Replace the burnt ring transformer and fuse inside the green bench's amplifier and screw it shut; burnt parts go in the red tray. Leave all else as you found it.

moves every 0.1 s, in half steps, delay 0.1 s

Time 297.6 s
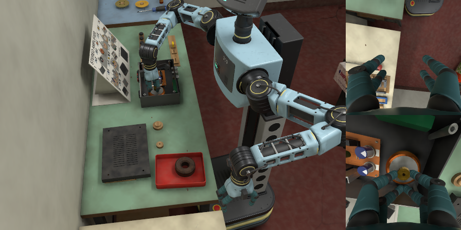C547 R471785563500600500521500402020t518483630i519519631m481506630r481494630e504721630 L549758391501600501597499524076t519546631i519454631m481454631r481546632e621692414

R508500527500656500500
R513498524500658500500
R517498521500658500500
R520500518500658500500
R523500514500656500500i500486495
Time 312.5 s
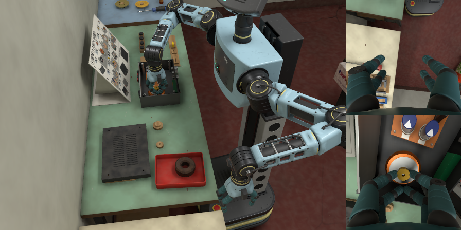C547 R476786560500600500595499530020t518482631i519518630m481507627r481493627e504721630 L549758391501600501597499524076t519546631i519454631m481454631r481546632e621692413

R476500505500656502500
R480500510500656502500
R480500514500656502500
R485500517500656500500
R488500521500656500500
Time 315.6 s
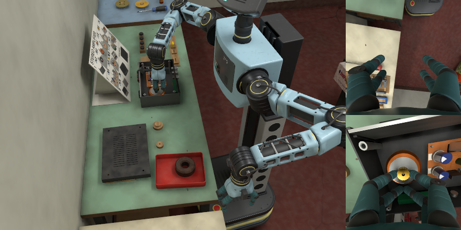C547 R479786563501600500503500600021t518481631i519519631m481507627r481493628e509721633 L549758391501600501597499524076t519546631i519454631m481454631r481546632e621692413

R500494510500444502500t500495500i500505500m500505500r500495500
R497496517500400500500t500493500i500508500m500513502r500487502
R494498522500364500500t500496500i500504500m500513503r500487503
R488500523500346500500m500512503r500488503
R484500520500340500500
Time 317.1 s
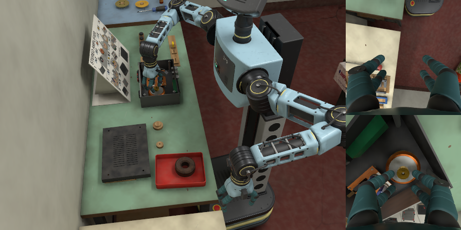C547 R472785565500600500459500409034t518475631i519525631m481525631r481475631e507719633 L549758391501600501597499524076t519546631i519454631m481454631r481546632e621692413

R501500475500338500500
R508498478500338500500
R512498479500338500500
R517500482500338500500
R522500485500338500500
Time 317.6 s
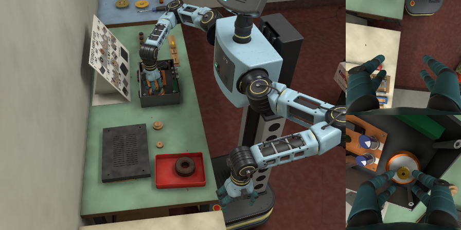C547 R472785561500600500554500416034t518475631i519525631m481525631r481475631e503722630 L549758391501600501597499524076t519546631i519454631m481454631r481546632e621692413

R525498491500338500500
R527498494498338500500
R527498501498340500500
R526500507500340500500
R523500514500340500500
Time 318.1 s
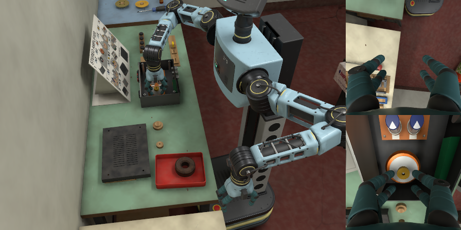C547 R476785560500600500598500522034t518475631i519525631m481525631r481475631e503722630 L549758391501600501597499524076t519546631i519454631m481454631r481546632e621692413

R522500516500346500500
R515500513500386500500
hold
hold
hold
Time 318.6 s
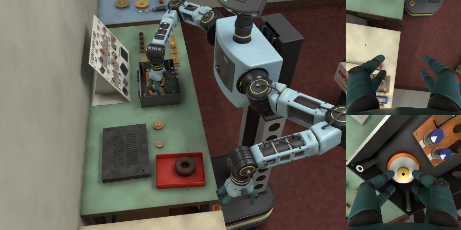C547 R478785561500600500553500585034t518475631i519525631m481525631r481475631e505720632 L549758391501600501597499524076t519546631i519454631m481454631r481546632e621692413

hold
hold
R502500502t500505500i500496500m500496500r500504500
R502502502500502500500
Rt500505500i500496500m500496500r500504500
R502504500500504500500t500505500i500496500m500496500r500504500
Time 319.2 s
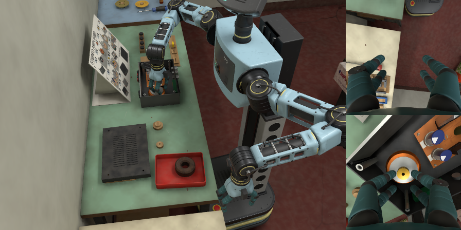C547 R478785561500600500550500586027t518479631i519522631m481522631r481478631e506719632 L549758391501600501597499524076t519546631i519454631m481454631r481546632e621692413

Rt500505500i500496500m500496500r500504500
R502502500500506500500t500500499i500496500m500496500r500504500
R500500502500508500500t500502499i500499500m500499500r500501500
R500500500500516500500t500505498i500494498m500496498r500504498e496494499
R498500498498530500500t500509498i500490497m500491497r500509497
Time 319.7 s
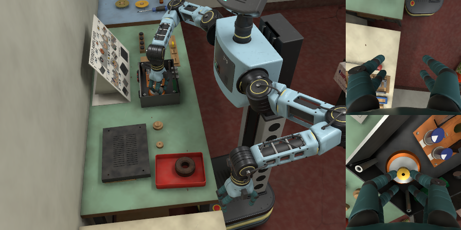C547 R478786561500600501554500584022t518481631i519520631m481518631r481482631e505720632 L549758391501600501597499524076t519546631i519454631m481454631r481546632e621692413

R497500495500550500500t500510497i500488496m500489496r500511496
R492500491500584500500m500492497
R486500491500616500500i500487495
R482500491500640500500i500487496
R478500494500650500500m500499500
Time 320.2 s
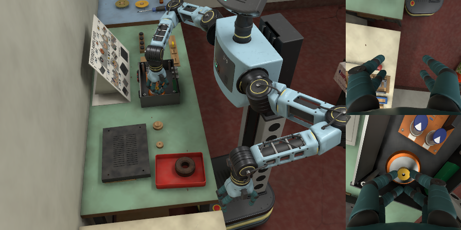C547 R477786560500600500582500557020t518483631i519519631m481508627r481492627e504720630 L549758391501600501597499524076t519546631i519454631m481454631r481546632e621691413

R477498499500654500500
R478498504500656502500
R479498508500656502500
R480498512500656502500
R485498517500656500500
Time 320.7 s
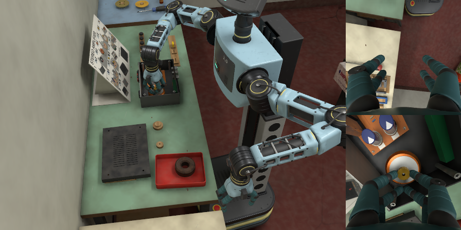C547 R473786560500600500586500449020t518483631i519519631m481508627r481493627e503723629 L549758391501600501597499524076t519546631i519454631m481454631r481546632e621691413

R488498521500656500500e508490511
R493498524500656500500
R497498525500656502500
R503500526500656502500
R507500525500656502500
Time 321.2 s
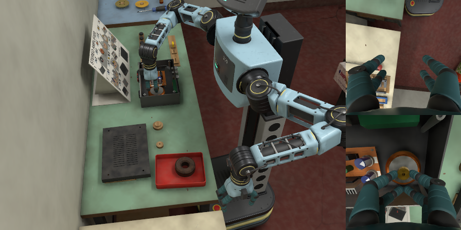C547 R471786564500600500497500400020t518482631i519518631m481508627r481493627e505721631 L549758391501600501597499524076t519546631i519454631m481454631r481546632e621692413

R513500522500656500500
R516500519500654500500
R521500514500654500500
R524500509500656500500
R526500505500656500500
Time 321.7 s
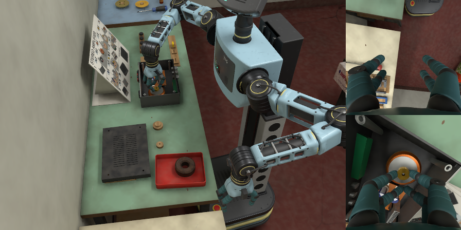C547 R473786567500600500417500445020t518482631i519518631m481508627r481493627e508719634 L549758392501600501597499524076t519546631i519454631m481454631r481546632e621692413

R525500501500656500500
R524500495500656500500
R522500489500656500500
R520500486500656500500e498504498
R515500483500656500500e493506495
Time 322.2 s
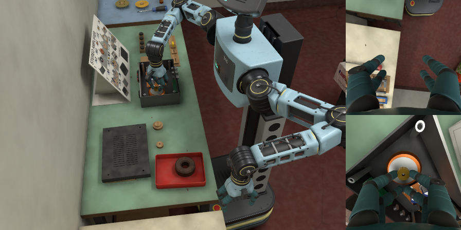C547 R477786566500600500417500555020t518483631i519518631m481508627r481493627e510719635 L549758392501600501597499524076t519546631i519454631m481454631r481546632e621692413

R512498479500656500500
R508498478500648500500
R505500483500610500500
hold
hold
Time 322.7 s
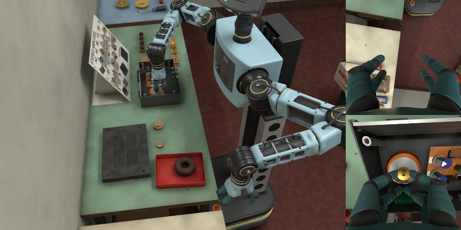C547 R479786563501600500492500600020t518483631i519519631m481508627r481493627e509721633 L549758391501600501597499524076t519546631i519454631m481454631r481546632e621692413

hold
hold
hold
R500498502t501506498i499490496
R500496502500498502500t500502500i500496499
R500496502500494502500t500499500i500501500m500501500r500499500
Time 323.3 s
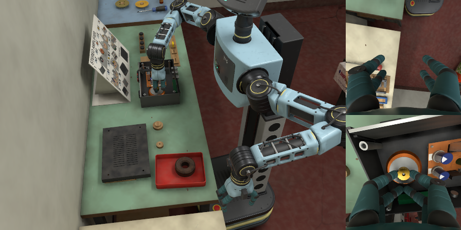C547 R479786563501600500503500600020t518483631i519519631m481508627r481493627e508722633 L549758391501600501597499524076t519546631i519454631m481454631r481546632e621692413

R501494504500484500500t500497500i500503500m500503500r500497500
R500494510500444500500t500495500i500505500m500506501r500494501
R498496519500398500500t500493500i500507500m500512503r500488503
R494498522500364500500t500495500i500504500m500512503r500487503
R490500522500346500500i500501500m500511503r500489503
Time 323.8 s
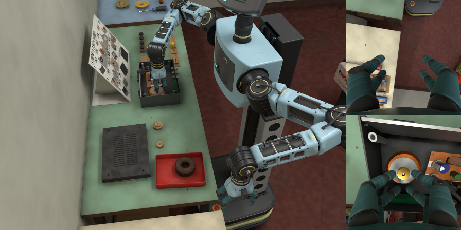C547 R478785564500600500469500595033t518476631i519525631m481515629r481485628e509720634 L549758391501600501597499524076t519546631i519454631m481454631r481546632e621692413

R486500519500342500500r500493502
R481500516500338500500m500504501r500496501
R476500513500338500500m500503501r500497501
R475500507500338500500
R476500501500338500500
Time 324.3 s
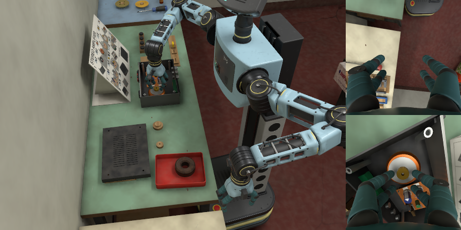C547 R476785567500600500402500517034t518475631i519525631m481524631r481476631e510718635 L549758391501600501597499524076t519546631i519454631m481454631r481546632e621692413

R477500497500338500500e483502489
R480498490500338500500
R482498483500338500500
R488498480500340500500
R491500477500340500500
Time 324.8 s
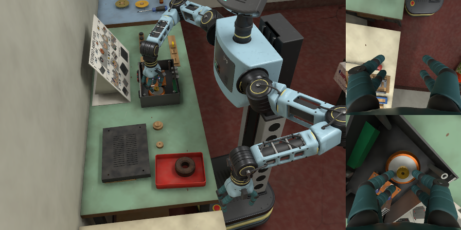C547 R472785566500600500432500427034t518475631i519525631m481525631r481475631e507719633 L549758391501600501597499524076t519546631i519454631m481454631r481546632e621692413

R497500476500338500500
R501500475500338500500
R508500478500338500500
R514500479500338500500
R519500482500338500500
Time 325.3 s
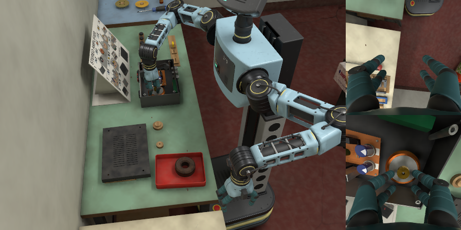C547 R472785562500600500545500411034t518475631i519525631m481525631r481475631e504722630 L549758391501600501597499524076t519546631i519454631m481454631r481546632e621692413

R523500485500340500500
R527500490500340500500
R527498494500338500500
R527498501498338500500e506484509
R526498505498338500500e508482511
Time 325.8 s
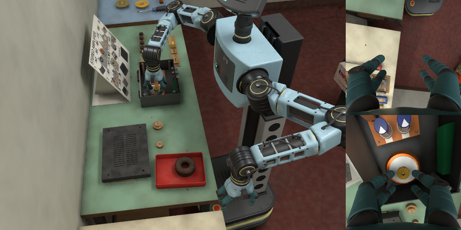C547 R475785560500600500600500500034t518475631i519525631m481525631r481475631e503722629 L549758391501600501597499524076t519546631i519454631m481454631r481546632e621692413

R523498512500340500500e511482512
R521500514500348500500e513484514
R513498514500388500500
R508500509500434500500
hold
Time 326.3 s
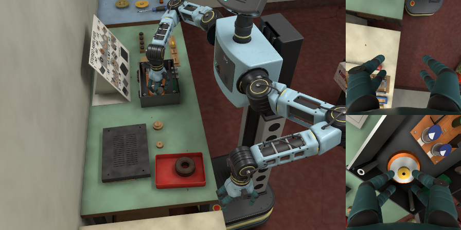C547 R478785561500600500556500583034t518475631i519525631m481525631r481475631e505719631 L549758391501600501597499524076t519546631i519454631m481454631r481546632e621692413

hold
hold
hold
R502500502500502500500t501505500i500495500m500494500r500505500
R502502502500504500500
R502504502t500505500i500494500m500494500r500506500
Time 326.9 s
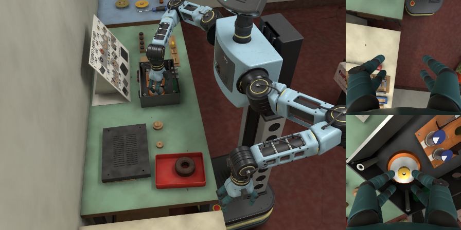C547 R478785561500600500550500587030t518477631i519523631m481523631r481477631e505719632 L549758391501600501597499524076t519546631i519454631m481454631r481546632e621692413

R502504502500504500500t500505500i500494500m500495500r500506500
R502502502500504500500t500501500i500498500m500498500r500501500
R502502502500504500500t500503499i500494498m500494498r500505498
R502500502500508500500t500505498i500490496m500490496r500509496
R500500500500516500500t500508497i500487495m500488495r500512495
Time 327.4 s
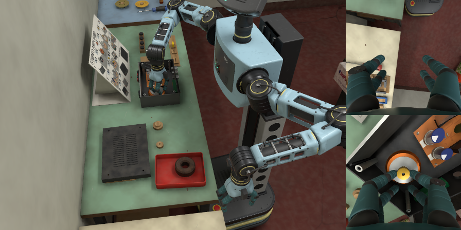C547 R478786561500600500552500585022t519481631i519519631m481517631r481482631e505719632 L549758391501600501597499524076t519546631i519454631m481454631r481546632e621692413

R498500498500530500500r500509497
R495500495500550500500t500509497i500487496m500494498r500506498
R492500491500582500500
R486500491500614500500
R482500491500634500500
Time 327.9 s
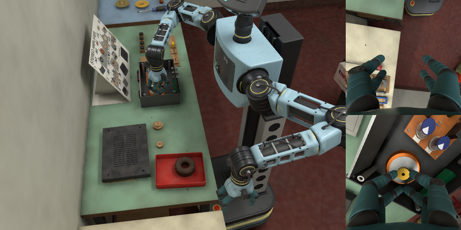C547 R478786560500600500577499564020t519482630i519518631m481506627r481493627e504720631 L549758391501600501597499524076t519546631i519454631m481454631r481546632e621692413

R479498496500646500500
R480498500500648502500
R478498504500650502500
R479498508500650502500
R482500514500650500500e503498504
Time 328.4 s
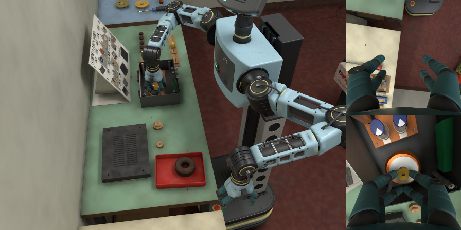C547 R474786560500600500596500471020t518482630i519518631m481506627r481493627e503722629 L549758391501600501597499524076t519546631i519454631m481454631r481546632e621692413

R485500517500652500500e506494507
R488500521500652500500e508492509
R493498524500652502500e513490512
R497498525500650502500
R501500526500650502500
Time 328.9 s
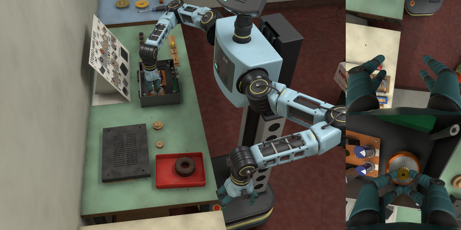C547 R472786562500600500534500406020t518482630i519518631m481506627r481493627e504722630 L549758391501600501597499524076t519546631i519454631m481454631r481546632e621692414

R505500525500650500500
R511500524500650500500
R515498522500650500500
R518498517500650500500
R519498512500644500500
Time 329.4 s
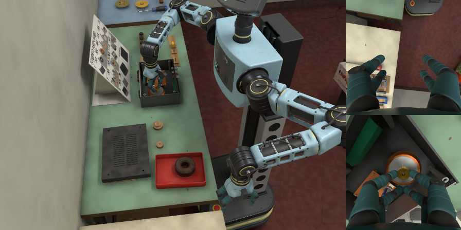C547 R472786566500600500430500429020t518482630i519518631m481506627r481493627e508720633 L549758391501600501597499524076t519546631i519454631m481454631r481546632e621691413

R516498509500606500500
hold
hold
hold
hold
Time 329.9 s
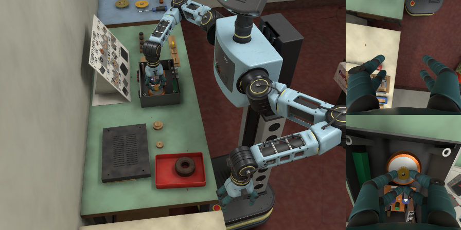C547 R474786567500600500403500477020t518482630i519518631m481506627r481493627e510719634 L549758391501600501597499524076t519546631i519454631m481454631r481546632e621691413

hold
Rt500506498i500489496
R500498500500498500500t500502500i500496499m500499500r500501500
R498496500500496500500t500499500i500501500m500501500r500499500
R498496500500488500500t500497500i500503500m500503500r500497500
R496496499498470500500t500495500i500505500m500505500r500495500
R493498497498452500500t500493500i500507500m500513502r500488502
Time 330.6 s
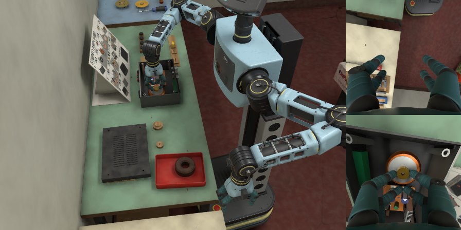C547 R474785567500600500404500474025t518479631i519520631m481508627r481491627e509719634 L549758391501600501597499524076t519546631i519454631m481454631r481546632e621691413

R494498499500456500500t501495500i500505500m500514503r500487503
Rt501499500i500502500m500512503r500489503
Rm500508502r500493502
Rt500501500r500496501
hold
